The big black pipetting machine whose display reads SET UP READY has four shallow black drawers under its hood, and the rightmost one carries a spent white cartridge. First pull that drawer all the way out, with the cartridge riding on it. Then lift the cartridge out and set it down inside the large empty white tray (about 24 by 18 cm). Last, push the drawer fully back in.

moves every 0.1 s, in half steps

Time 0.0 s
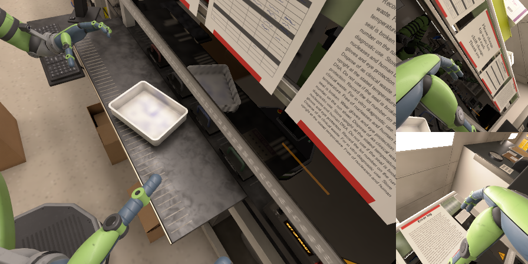C555 R503565266577484562552459425118t515472641i523610644m506610644e373553206 L431612396568489428435537433118t515527641i523390644m506390644e324561389

R497498499 L497498499
Rt508505502i500504499m500501500
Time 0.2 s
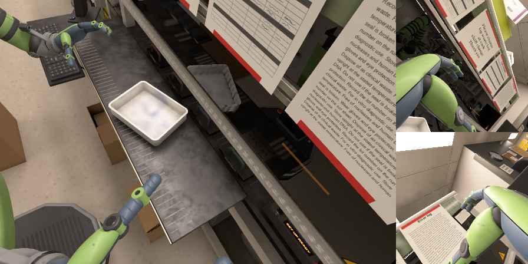C555 R503565266577484562552459425118t516473641i523610644m506610644e373553206 L431612396568489428435537433118t515527641i523390644m506390644e324561389

Rt539529504i501518494m500510500
Rt568568490i502530487m499534495
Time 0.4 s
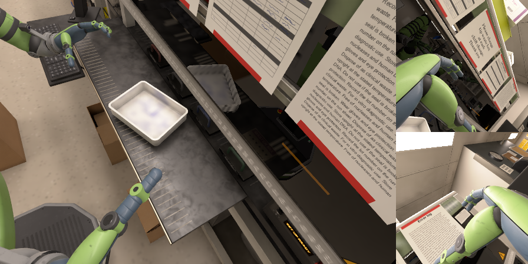C555 R503565266577484562552459425116t544491645i524623640m506619644e373553206 L431612396568489428435537433118t515527641i523390644m506390644e324561389

Rt561601464i503542473m498542490
Rt514610446m498542481
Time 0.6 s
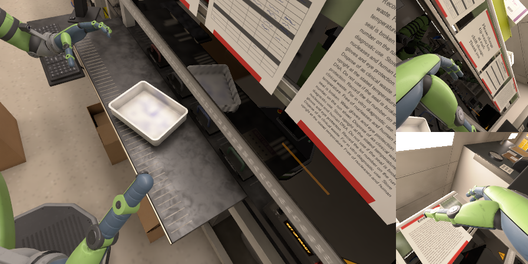C555 R503565266577484562552459425076t594561619i526652623m505652636e373553206 L431612396568489428435537433118t515527641i523390644m506390644e324561389

Rt478580456m499527482
Rt477535480i501506494m500512490
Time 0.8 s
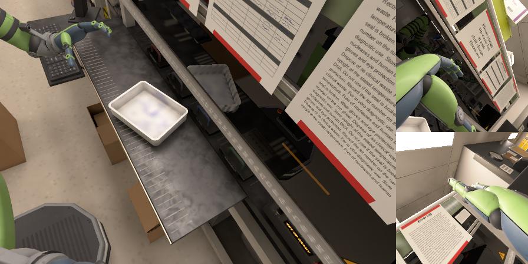C555 R503565266577484562552459425036t576614588i527659615m504669624e373553206 L431612396568489428435537433118t515527641i523390644m506390644e324561389

Rt487510496i500499501m500501498
Rt500499501i498475515m500485510
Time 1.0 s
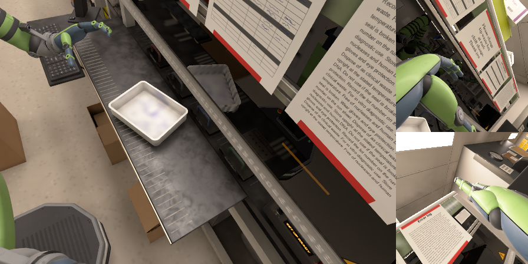C555 R504565266577484562552459425031t570617587i527658617m504668624e373553206 L431612396568489428435537433118t515527641i523390644m506390644e324561389

Rt501498502i496443518m500453518
Rt503496503i497435503m500433509
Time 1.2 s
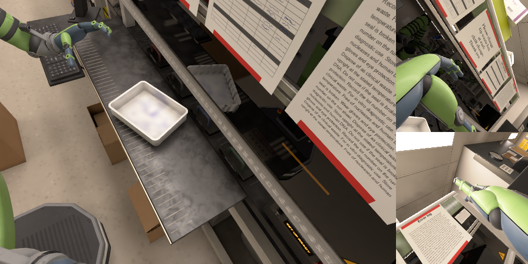C555 R504565266577484562552459425000t572615589i523614633m504633640e373553206 L431612396568489428435537433118t515527641i523390644m506390644e324561389

Rt503496504i498451490m500443497
Rt501498502m500465489
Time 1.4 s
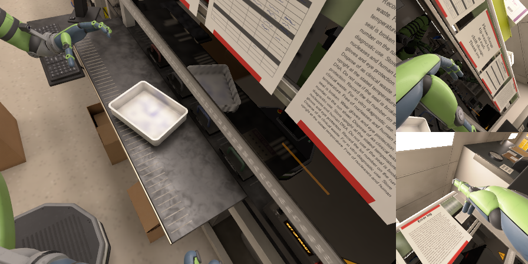C555 R504565266577484562552459425000t573613591i522583623m504594634e373553206 L431612396568489428435537433118t515527641i523390644m506390644e324561389

Rt501499501
Rt502498500i500499500
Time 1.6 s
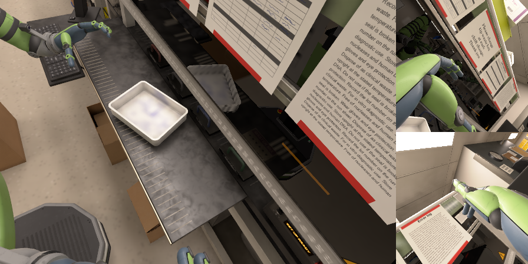C555 R504565266577484562552459425000t573613591i522580621m504585630e373553206 L431612396568489428435537433118t515527641i523390644m506390644e324561389

Rt500499500
R500510506496500499500
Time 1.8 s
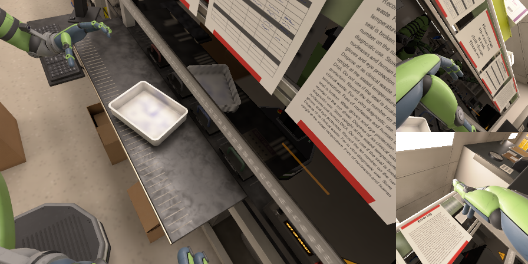C555 R504565266577484562552459425000t574612591i522580622m504584630e373553206 L431612396568489428435537433118t515527641i523390644m506390644e324561389

R504530518487498500500
R511558534477496499500
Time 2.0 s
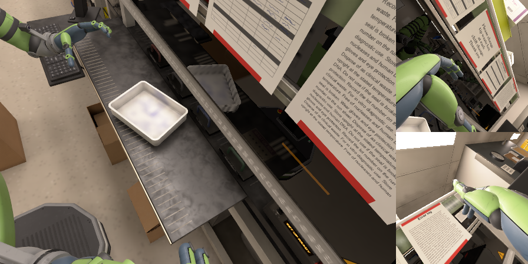C555 R504568268576487563553456427000t573612591i522580622m504584630e374553206 L431612396568489428436537433118t515527641i523390644m506390644e324561389

R519582551466494500500
R522600560460492500500
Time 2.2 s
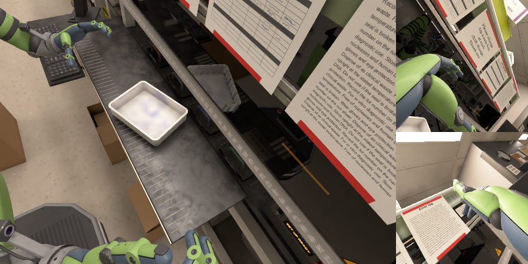C555 R505573271576491565553451431000t573612591i522580622m504584630e378552208 L431612396568489428436537433118t515527641i523390644m506390644e324561389

R524610568456492500500
R523612570456492500500
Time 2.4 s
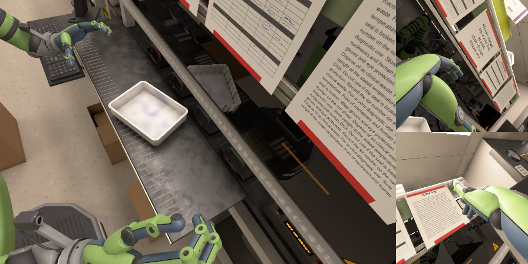C555 R508584278574501567555442440000t573612591i522580622m504584630e385552210 L431612396568489428436537433118t515527641i523390644m506390644e324561389

R523612572455492498500
R523612572456492500500
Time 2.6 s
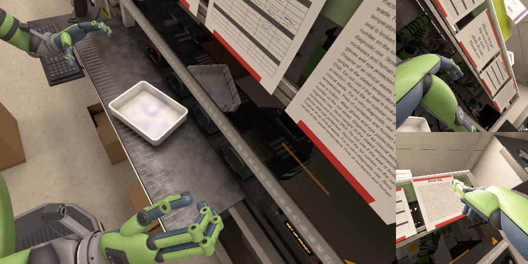C555 R510594284573509568556434449000t573612591i522580622m504584630e392553212 L431612396568489428436537433118t515527641i523390644m506390644e324561389

R523612572456492500500
R525612572456492500500
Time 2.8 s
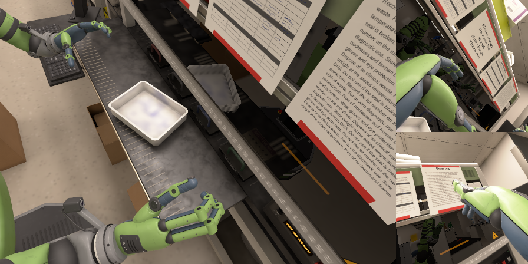C555 R511601288572516568557430457000t573612591i522580622m504584630e400554215 L431612396568489428436537433118t515527641i523390644m506390644e323561389

R523612572456492500500
R524612574454492500500
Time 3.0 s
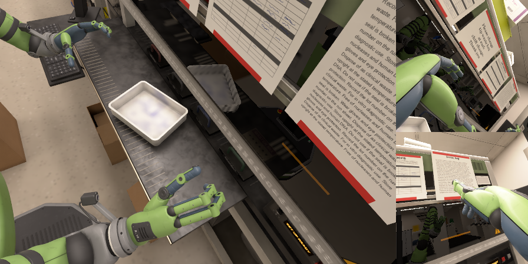C555 R514613296570526567558424469000t573612591i522580622m504584630e408556219 L431612396568489428436537433118t515527641i523390644m506390644e323561389

R524614574454492500500
R524612574454492500500
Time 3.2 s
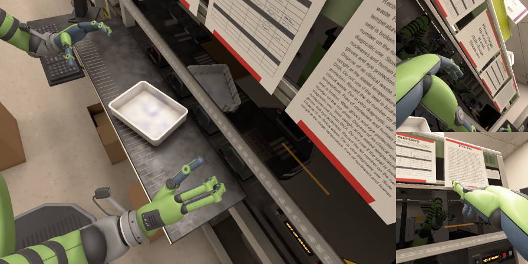C555 R516621300569533565558422478000t573612591i522580622m504584630e415558222 L431612396568489428436537433118t515527641i523390644m506390644e323561389

R524614574456492500500
R524612574456492500500
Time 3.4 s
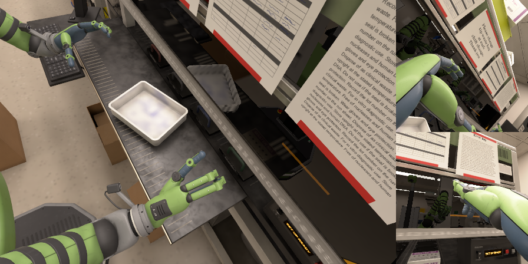C555 R518630306567541562558420489000t573612591i522580622m504584630e421561226 L431612396568489428436537433118t515527641i523390644m506390644e323561389

R524614574456492500500
R525612576454492500500
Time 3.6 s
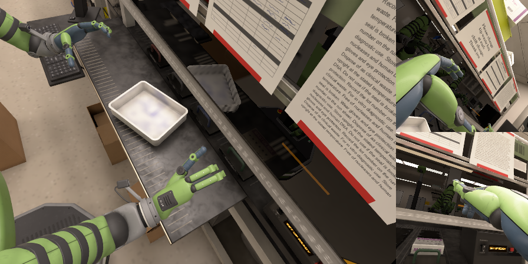C555 R520643313566550556558419504000t573612591i522580622m504584630e428565231 L431612396568489428436537433118t515527641i523390644m506390644e323561389

R525614576453492498500
R522610575456492500500
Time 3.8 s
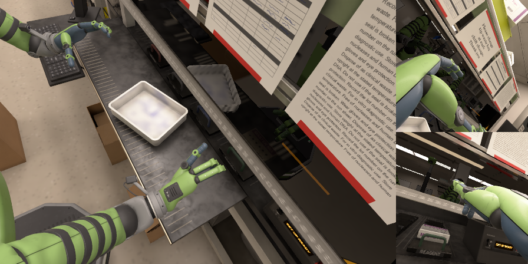C555 R522652319565557551558420516000t573612591i522580622m504584630e434568236 L431612396568489428436537433118t515527641i523390644m506390644e323561389

R523606570458492499500
R517590560464494499500
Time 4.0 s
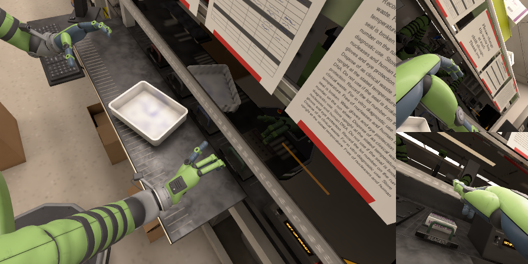C555 R524661325564562545557422526000t573612591i522580622m504584630e438572242 L431612396568489428436537433118t515527641i523390644m506390644e323561389

R514570548472494499500
R508546531481498500500
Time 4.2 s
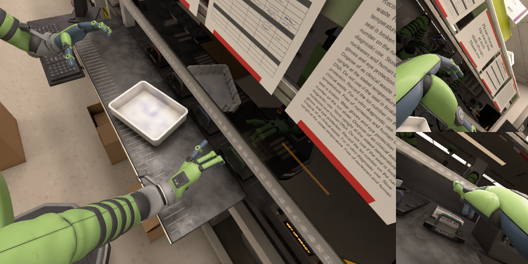C555 R526667329563566541557425533000t573612591i522580622m504584630e441576247 L431612396568489428436537433118t515527641i523390644m506390644e323561389

hold
hold
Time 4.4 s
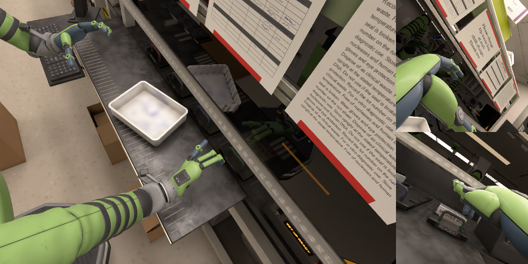C555 R526670330563567539557426535000t573612591i522580622m504584630e443577250 L431612396568489428436537433118t515527641i523390644m506390644e323561389

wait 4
R497496499
R497496497
